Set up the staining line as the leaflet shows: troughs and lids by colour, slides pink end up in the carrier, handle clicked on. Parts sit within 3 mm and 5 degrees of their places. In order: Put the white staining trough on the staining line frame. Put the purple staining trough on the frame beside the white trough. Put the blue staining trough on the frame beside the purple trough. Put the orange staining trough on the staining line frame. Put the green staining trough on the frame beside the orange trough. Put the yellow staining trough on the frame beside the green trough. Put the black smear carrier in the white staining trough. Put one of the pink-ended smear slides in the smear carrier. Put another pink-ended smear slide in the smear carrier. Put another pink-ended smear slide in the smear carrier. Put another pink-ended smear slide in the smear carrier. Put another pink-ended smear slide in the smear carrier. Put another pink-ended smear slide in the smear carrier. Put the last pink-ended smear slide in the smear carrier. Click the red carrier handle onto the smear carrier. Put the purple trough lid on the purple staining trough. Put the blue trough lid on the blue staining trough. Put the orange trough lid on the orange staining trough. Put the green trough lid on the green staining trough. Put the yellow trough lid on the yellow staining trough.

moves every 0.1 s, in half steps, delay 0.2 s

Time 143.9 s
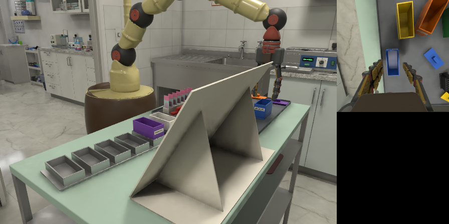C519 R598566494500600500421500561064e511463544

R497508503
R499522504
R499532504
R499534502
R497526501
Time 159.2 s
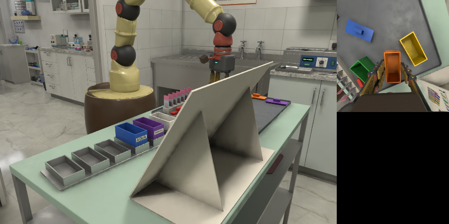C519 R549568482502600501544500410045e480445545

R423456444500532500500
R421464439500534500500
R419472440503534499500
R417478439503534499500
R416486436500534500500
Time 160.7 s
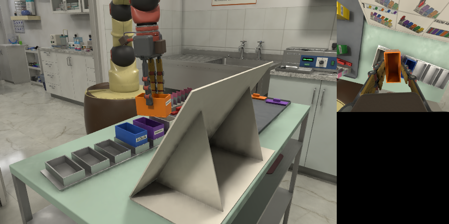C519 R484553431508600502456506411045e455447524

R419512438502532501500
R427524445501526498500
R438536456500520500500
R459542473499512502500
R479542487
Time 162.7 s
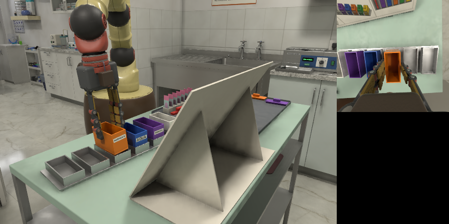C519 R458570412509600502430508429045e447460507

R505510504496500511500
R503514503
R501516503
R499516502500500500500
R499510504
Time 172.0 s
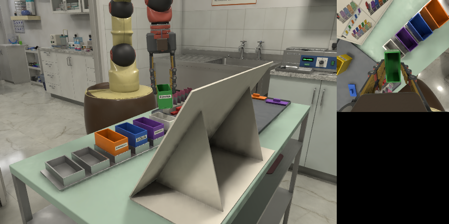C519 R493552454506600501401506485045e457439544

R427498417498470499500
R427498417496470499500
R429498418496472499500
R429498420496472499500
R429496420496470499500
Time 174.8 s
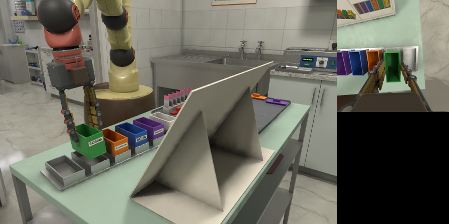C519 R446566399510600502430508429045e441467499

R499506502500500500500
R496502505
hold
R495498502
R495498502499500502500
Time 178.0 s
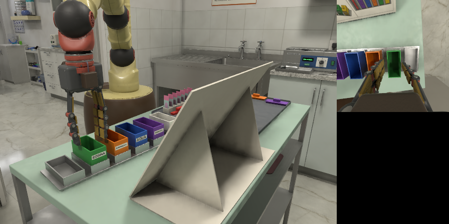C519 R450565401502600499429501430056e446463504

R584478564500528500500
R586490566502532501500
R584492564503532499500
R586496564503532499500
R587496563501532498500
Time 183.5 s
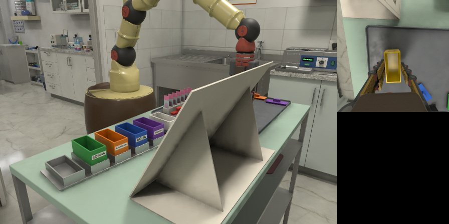C519 R569575474501600500416501555045e497458535

R476444495498496499500
R453432488500492500500
R433430478501484498500
R419442472500478500500
R409456468500476500500
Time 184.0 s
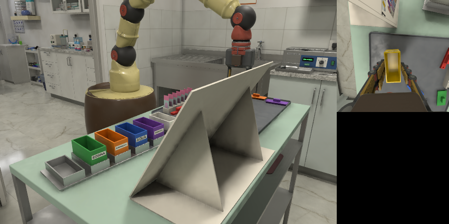C519 R560562471502600500413502549045e488451538

R406464465500474500500
R404472464500474500500
R404476464500474500500
R403482462500474500500
R402488459500474500500
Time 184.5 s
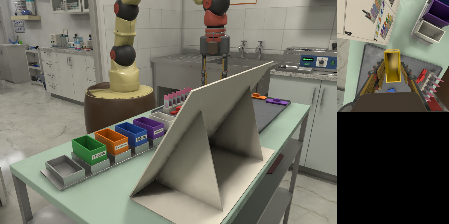C519 R535554461504600501404504527045e474445539

R403492457498474499500
R406496456498474499500
R406496454498472499500
R407496452497472501500
R409496449497474501500
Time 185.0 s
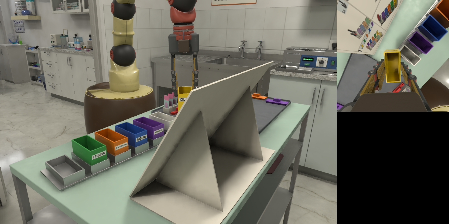C519 R510552448506600501400506502045e464443536

R409498447498474499500
R411498443498474499500
R413496442498474499500
R413496442498474499500
R415496438498474499500
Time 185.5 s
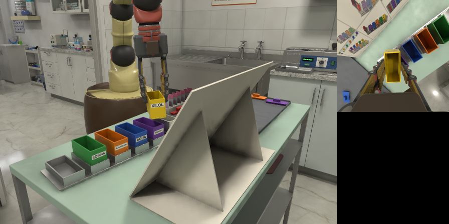C519 R485552433507600502403507477045e456446527

R417496437498474499500
R418496435496474499500
R419498433496474499500
R421498432496474499500
R422498430496474499500
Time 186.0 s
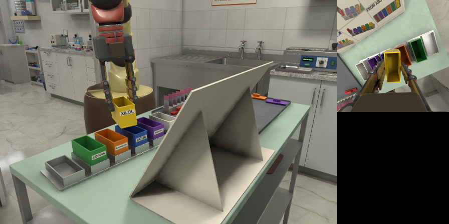C519 R463552415509600502412509454045e448454514

R422498430496474499500
R425504429496476499500
R428514433496478499500
R434526437496482499500
R445534448496486500500
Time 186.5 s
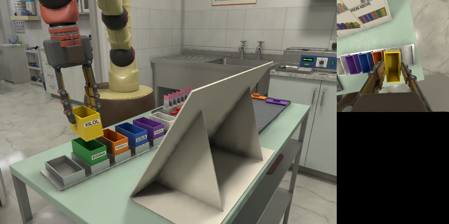C519 R443554395510599503425509434045e439468497

R465542469
R484542487497498501500
R496530499
R499518502
R499506504
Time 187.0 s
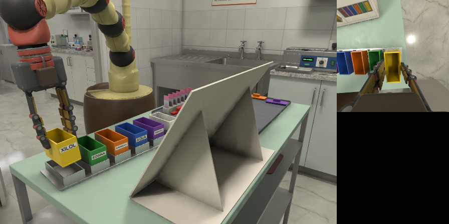C519 R434565387510600502430508429045e435479489

R499500504
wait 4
R500496504
hold
hold
hold
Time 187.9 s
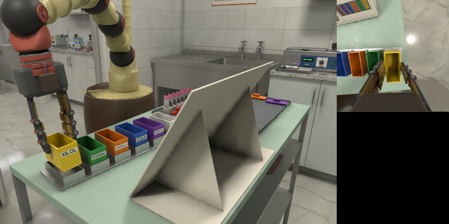C519 R434567387510600502430508429045e436479489

R499502504502500501500
R499508504
R499508504
R499504504
R497500503
R497498503
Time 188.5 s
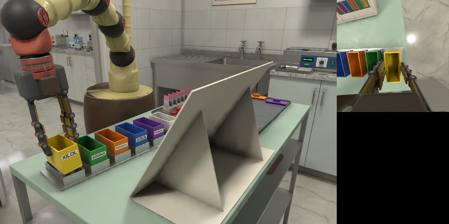C519 R434569387509600503430509429045e436480489

R496498505499500502500
R496498505499500504500
R500500504497500507500
R505502504497500512500
R507508505497500512500
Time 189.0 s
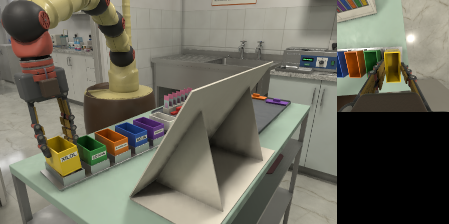C519 R434569387507600502430507429045e436480489

R505516504
R500518504499500502500
R499514504
R500508504
R501504503
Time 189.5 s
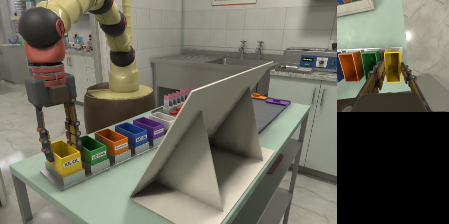C519 R435574387501600501429501429045e439480489

hold
hold
R499498504500500500514
R499498504500500500511
hold
hold
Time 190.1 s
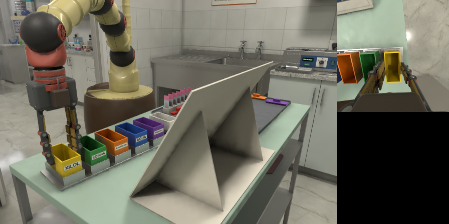C519 R435575387500600501429501429045e439480489

R499496502
hold
hold
hold
R499482504
R500464506
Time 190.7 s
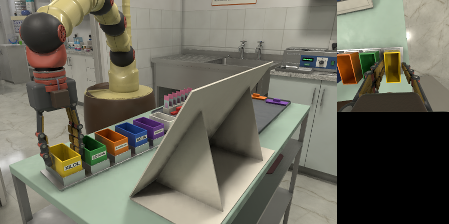C519 R435575387500600501429501429056e439480489

R510442517
R523428533498498499540
R539428554498498499540
R551438572500496500540
R558454581502496501540
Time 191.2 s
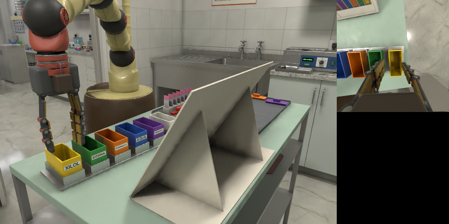C519 R439563392501600500430500429056e441469497

R562462583502496501540
R564474583503494499540
R563478585503494499536
R564486588503496499500
R564488588501496498500
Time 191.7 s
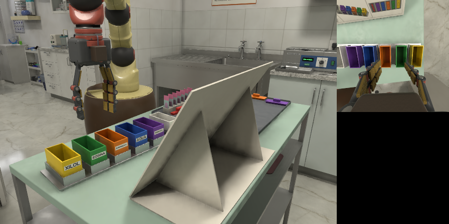C519 R455553413500600500433500426084e448452516

R566494589503494499500
R566496589503494499500
R565498586503494499500
R565496586
R564496588501496498500
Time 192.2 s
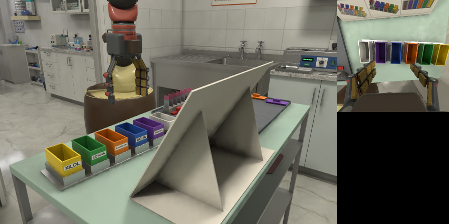C519 R473552436500600500436500423107e453443534

R566496589501494498500
R566496589503494499500
R565498586503494499500
R565496586501494498500
R565496586501496498500
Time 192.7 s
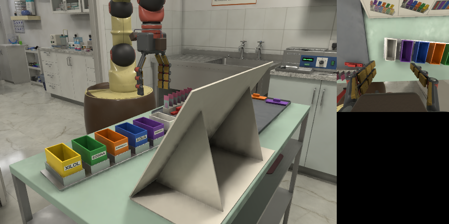C519 R491552459500600500440500420107e456438549

R565496586503496499500
R567498587503494499500
R567498587503494499500
R565496586501494498500
R565496586
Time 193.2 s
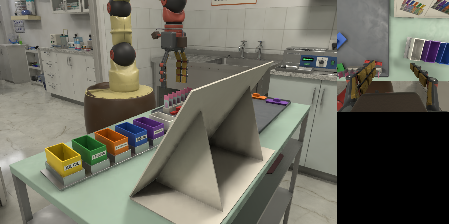C519 R509552482500600499444500417107e457435561

R564496588503496499500
R567496587503494499500
R567496585501494496500
R567496585501494496500
R565496586503494499500
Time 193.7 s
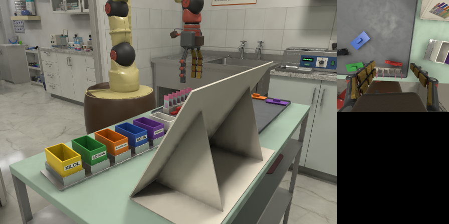C519 R527552505500600499448499415107e458434569

R566496584503494499500
R567498585
R567498585503496499500
R566498584503494499500
R566498582501494496500
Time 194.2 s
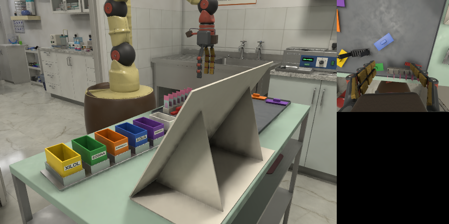C519 R545552529500600499451499413107e463434572

R566500582501494496500
R561506578
R556512570
R543518554503498499500
R530520538
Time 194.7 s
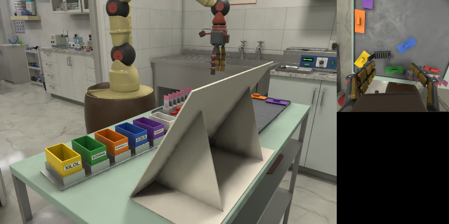C519 R562553551500600499455499411107e472436575

R516520519
R504516506
hold
hold
hold
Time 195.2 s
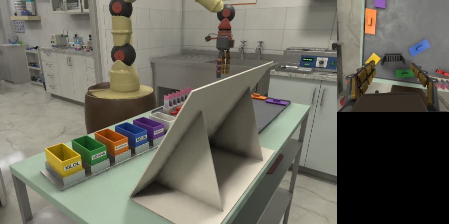C519 R568558558500600500456500410107e477438576

hold
R499498497
R498498495
R496498494
R497498497
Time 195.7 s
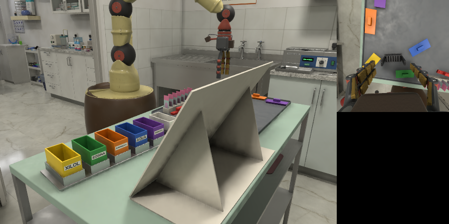C519 R568559558501600500456500410107e477438576

hold
hold
R498504499
R498514499
R498526499
R496534499
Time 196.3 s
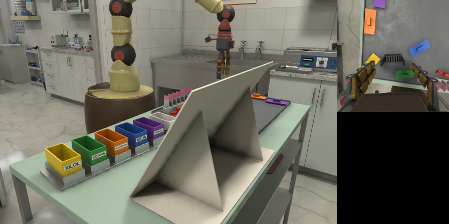C519 R568560558501600500456500410107e478439575

R496532499
R496526499
R498516499
R496510499
hold
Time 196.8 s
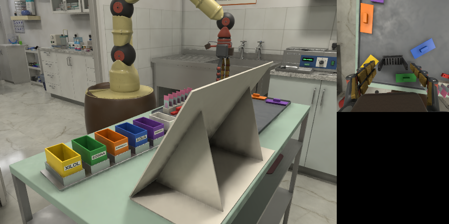C519 R568568557501600500456500410107e482441575

hold
R498496499501500498475
hold
Re514498497
hold
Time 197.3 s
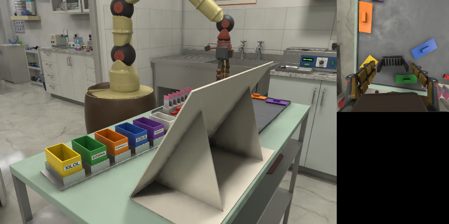C519 R568569557501600500456501410107e482441575

hold
hold
hold
hold
hold
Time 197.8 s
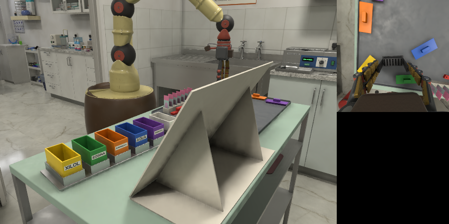C519 R568569557501600500456501410090e482441574

hold
R496482499500500500490
R495464496
R487442480500494500500
R472428461502488501500
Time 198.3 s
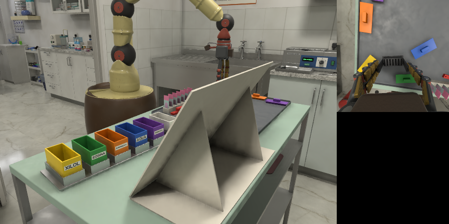C519 R568566557501600500456501410089e481439575

R459426441503482499500
R451436429503474499500
R446450420502470501500
R443460415500470500500
R440468414500470500500
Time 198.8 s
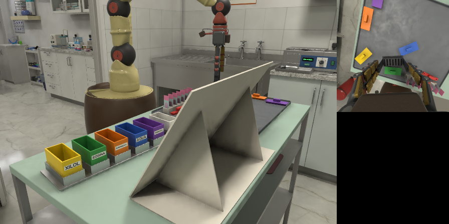C519 R558549542502600503475503403089e468435573

R439474411500470500500
R439478411500470500500
R439482409500470500500
R439488409500470500500
R437492408498470499500
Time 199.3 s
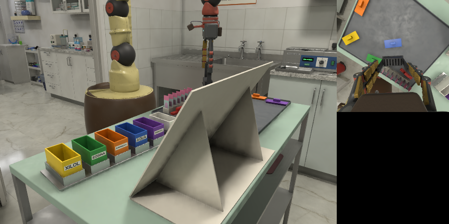C519 R542543518503600505503505400089e461433570

R437496408498472499500
R437498410501470498500
R439498411501470498500
R439498411499470497500
R439498411498470499500
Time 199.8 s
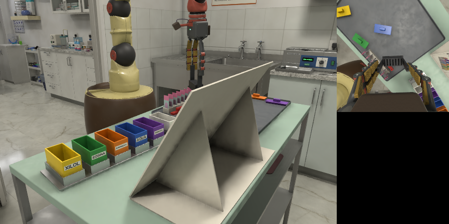C519 R526542494504600508530506405089e460434562

R439498411498470499500
R439498411499470497500
R439500411499470497500
R438502413501470498500
R440506414501472498500
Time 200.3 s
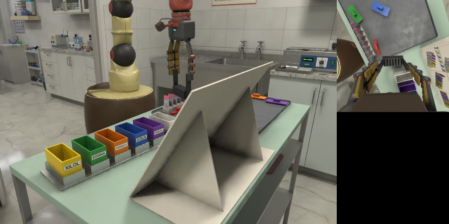C519 R510542469505599509556505417089e460437550

R447510423499478497500
R455516435498484499500
R466520454497490501500
R479524472
R487522489
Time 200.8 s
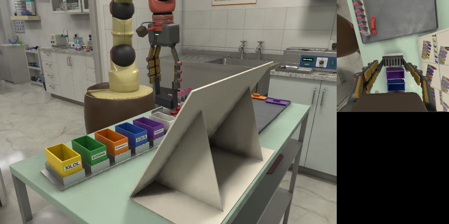C519 R497546450505599511570505429089e460442535

R494516498498500499500
R499508504
hold
hold
hold
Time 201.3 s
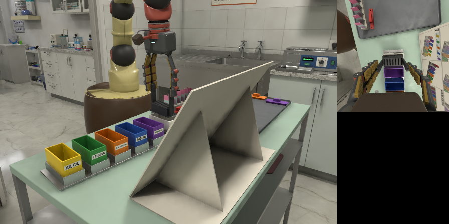C519 R496550448505599510571504429089e460443534

hold
hold
R499496504
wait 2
R500502506500498500500
R502508507500496500500
R502510505
R499506504
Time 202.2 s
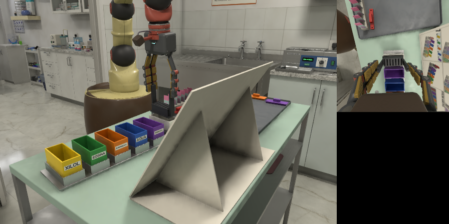C519 R496552449504599510572504430089e460444533

R497502501
R498498499
hold
R499498502496500500500
R502500507490500503500
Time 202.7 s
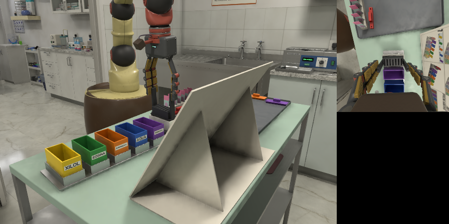C519 R496553448504599510572504430089e460444533

R501502513485500505500
R503502514488500504500
R502504512493500502500
R500502506
hold
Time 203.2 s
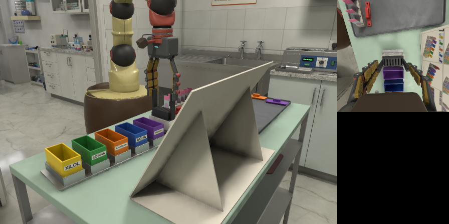C519 R497555450502600501572499430089e460442538

R497496501500500500500
hold
R499496504
R499502504
R499508502
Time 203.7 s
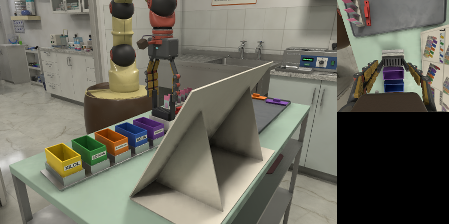C519 R497555450501600501572500430089e460442538

R499520502
R499528502
R499532504
R498530506
R499526504
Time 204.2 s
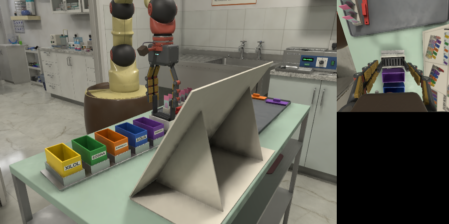C519 R497562450501600501572500430089e461444536

R499520504
R499512504
R499506504
hold
hold
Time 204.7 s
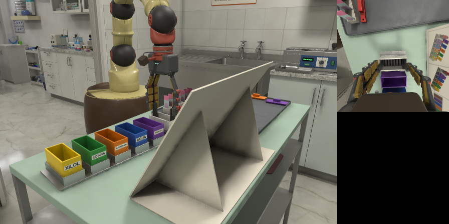C519 R497568450501600501572499430089e462445534

hold
R497496501500500500514
R497496501500500500511
hold
R499496504
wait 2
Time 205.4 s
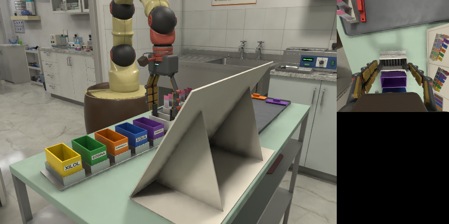C519 R497568450501600501572500430101e462445534

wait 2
R499484502
R499470502
R499460504
R498460510501500498460
R500462532506498496460
